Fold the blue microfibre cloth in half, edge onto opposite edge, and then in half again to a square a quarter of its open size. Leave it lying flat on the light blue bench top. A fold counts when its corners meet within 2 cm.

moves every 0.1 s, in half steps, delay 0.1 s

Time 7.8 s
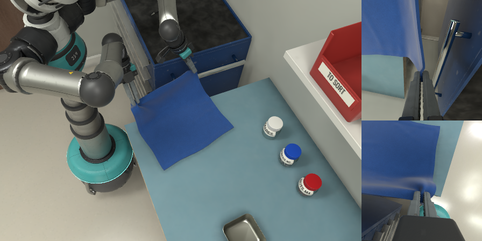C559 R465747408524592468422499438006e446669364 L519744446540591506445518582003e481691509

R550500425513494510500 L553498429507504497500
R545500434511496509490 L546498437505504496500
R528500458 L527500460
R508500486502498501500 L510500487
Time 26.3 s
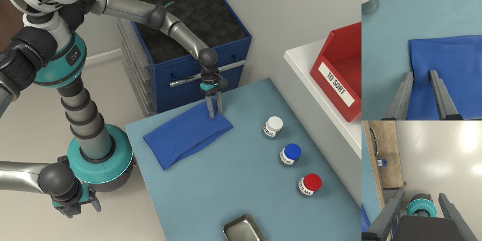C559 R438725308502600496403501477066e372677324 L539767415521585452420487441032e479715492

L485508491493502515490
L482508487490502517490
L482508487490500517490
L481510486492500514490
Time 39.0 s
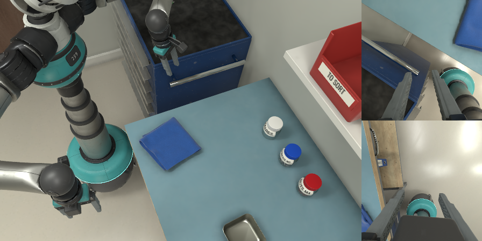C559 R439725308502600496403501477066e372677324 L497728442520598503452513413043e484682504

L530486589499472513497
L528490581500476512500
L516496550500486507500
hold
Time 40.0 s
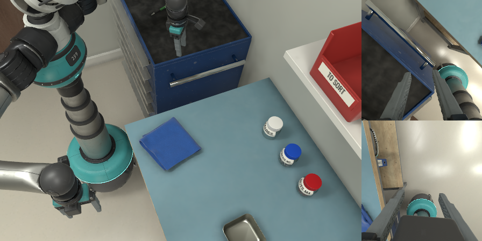C559 R438725308502600496403501477066e372677324 L503725460510599506468508406040e476681520

R529520574502472501497
R539528597501464503500 L502500501
R542530603502462501493
R542534608502460501500
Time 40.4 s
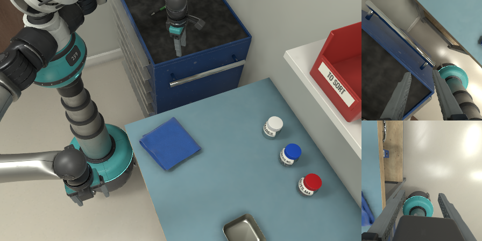C559 R445730324501600497409500458062e377676323 L503725460510599506468509406040e476681520

R540536607502460501500e560486502
R540538607503460502500
R541536605503462502500
R538538606503468499500
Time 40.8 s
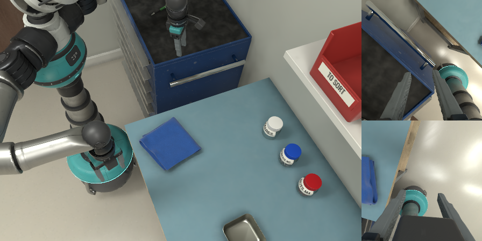C559 R454738347500600498426499433062e392674324 L503725460510599506468509406040e476681520

R536538606503476499503
R533538607502478501500e589498527
R533540607500480500500e595500537
R531546599501480498496e590514541 Le498494499
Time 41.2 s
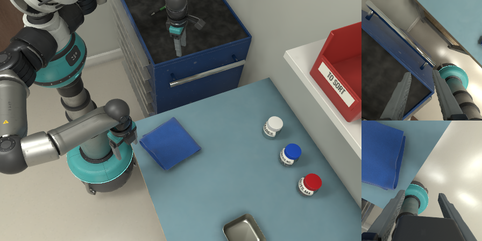C559 R461746371500600499440499420065e412674330 L503725460510599506468509406040e476682520

R529550586503480499500e578522541
R529544560503488499500
R527540536
R518524516500498500500
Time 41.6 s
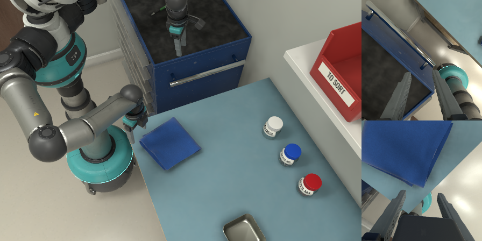C559 R467757387500600500449500414061e426679338 L503725460510599506468509406040e476680520

hold
hold
hold
hold
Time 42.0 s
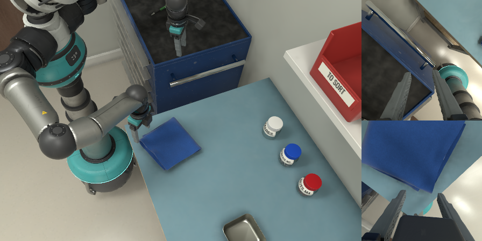C559 R469759388500600500450500413061e427680339 L503725460510599506468509406040e476680520

hold
R499518497
R499536494
R499540497
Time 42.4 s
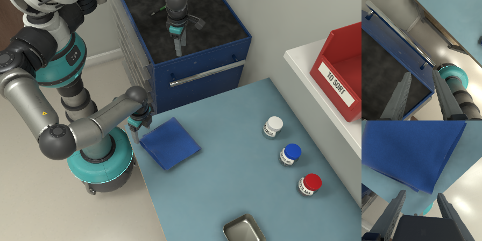C559 R469762388500600500450500413061e427682339 L503725460510599506468509406040e476680520

R500534500
R500526500
R500518500500500500493
R502510504
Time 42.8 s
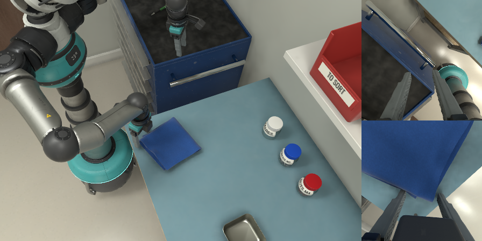C559 R469768388500600500450500413061e428685339 L503725460510599506468509406040e476680520

R503504507500500500486
R501502506
R502502504500500500490
R503502507500500500490
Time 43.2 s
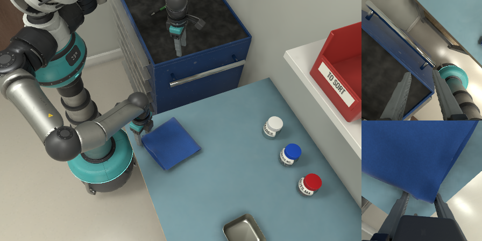C559 R470768389500600500450500413042e428685340 L503725460510599506468509406040e476680520

R501502506500500500496
R503502507
R503502507500500500494
R503502507
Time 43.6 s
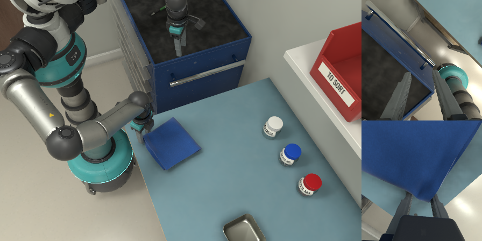C559 R471768391501600500450501413028e430685341 L503725460510599506468509406040e476680520

R502502504
R502502504500500500503
hold
hold
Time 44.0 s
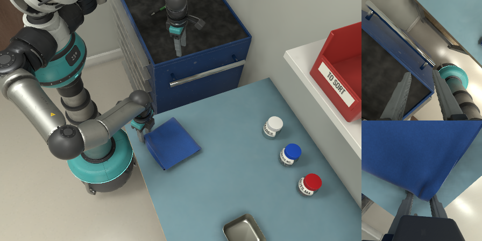C559 R471769391500600500450500413030e430686341 L503725460510599506468509406040e476680520

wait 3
R502498504502500501507
R505498508502500501516
R506496509500500500500
R505496508
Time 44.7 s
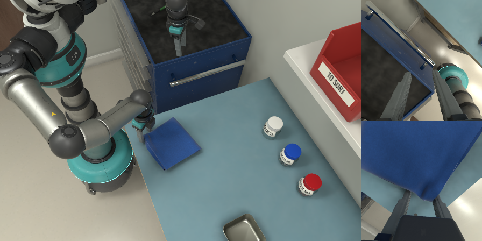C559 R471768392500600500450500413046e431686342 L503725460510599506468509406040e476680520

R503496507
hold
hold
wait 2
R493500493
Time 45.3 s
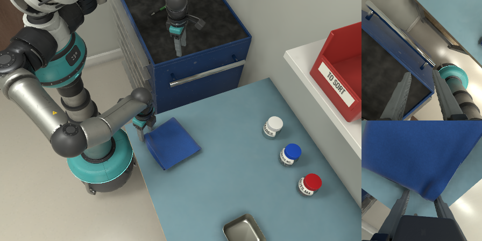C559 R472768393500600500450500413046e432685343 L503725460510599506468509406040e476680520

R487498487
R487486487
R491472492
R498454499
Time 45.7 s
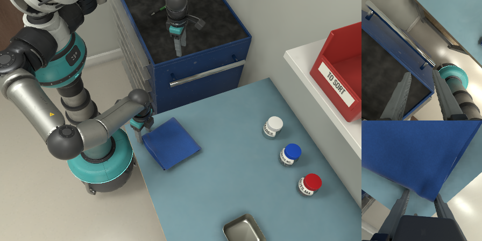C559 R470766391500600500450500413046e429684341 L503725460510599506468509406040e476680520

R503446502
R503464502
R502488501
hold
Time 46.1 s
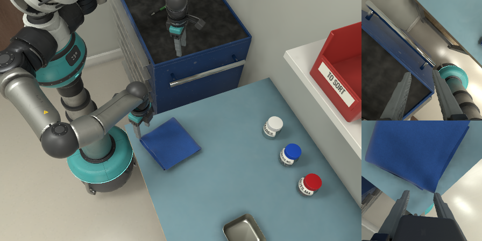C559 R470757391500600500450500413046e428680340 L503725460510599506468509406040e476680520

hold
hold
R515498502500536500506e509496508
R532498505500570500512e518496516
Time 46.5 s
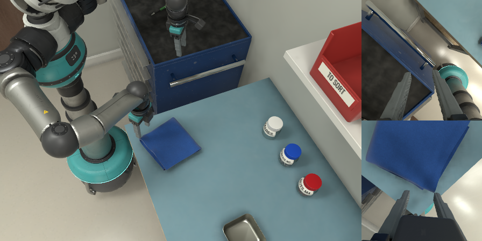C559 R471757391500600500442500419049e429679340 L503725460510599506468509406040e476680520

R540498508500584500500e522496521
R541498509500584500506
R544498508500584500500
R544500508500584500506
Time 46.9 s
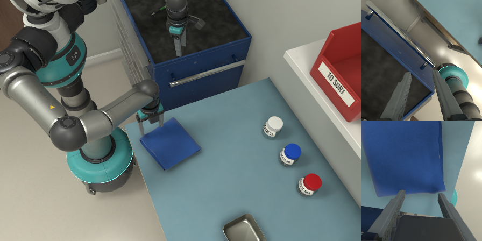C559 R480756393500600500405500469064e434679345 L503725460510599506468509406040e476680520

R545500507499584502500
R547500508497584501504
R553502509498584499500
R556504511499584497500
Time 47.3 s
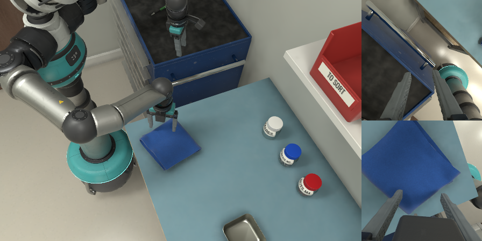C559 R491757395499600500405500531074e440681352 L503725460510599506468509406040e476680520

R558512509500584500500
R553524509500578500500
R534536507498552499500
R511540502498524499500
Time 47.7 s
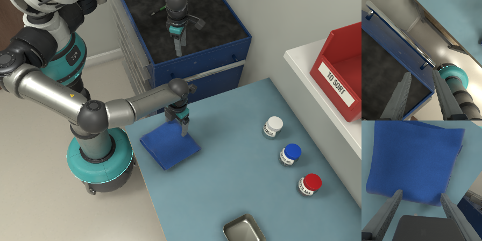C559 R501761397499600500434500575074e446685361 L503725460510599506468509406040e476680520

R501534498
R501526498
R500516500
hold
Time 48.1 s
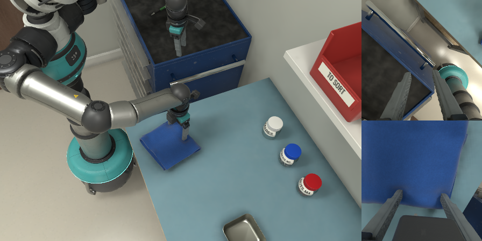C559 R501766397500600500437500578074e446688362 L503725460510599506468509406040e476680520

hold
R503506502500502500500
R507504504
R510504506500504500500
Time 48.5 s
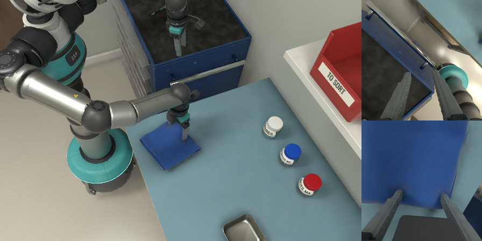C559 R501766397500600499438500578074e446688362 L503725460510599506468509406040e476680520

R511504509501504498500
R511504509503504499500
R511504509503504499500
hold
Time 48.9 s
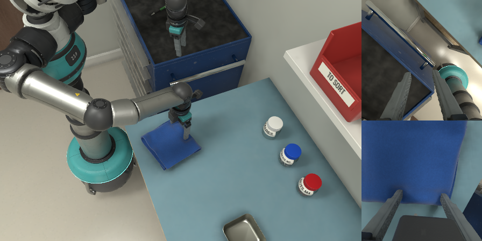C559 R503766398500600500441500580074e447688364 L503725460510599506468509406040e476680520

hold
hold
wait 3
R504506505500502500500
R506506506500506500500
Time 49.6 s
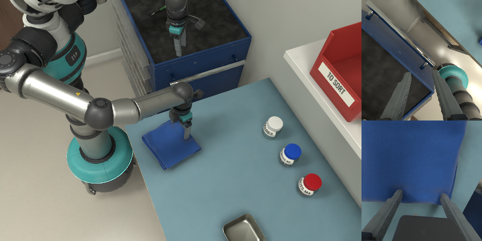C559 R504766398500600500442500581074e448689365 L503725460510599506468509406040e476680520

R507504507
R506504506503504499500
R504504505
R502500504
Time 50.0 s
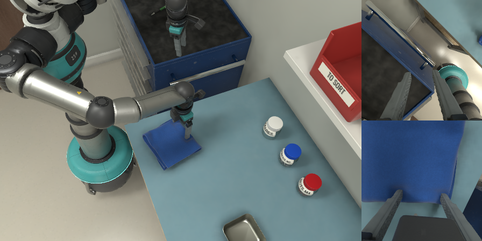C559 R505766399500600500445500584074e448689366 L503725460510599506468509406040e476680520

R502490504
R501476503
R501460503500498500500
R500452500
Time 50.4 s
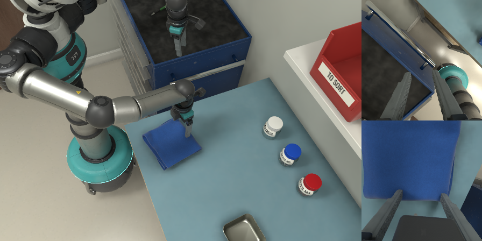C559 R505761399500600500445500583074e448686366 L503725460510599506468509406040e476680520

R498468499
hold
R500500500
hold
R498500496
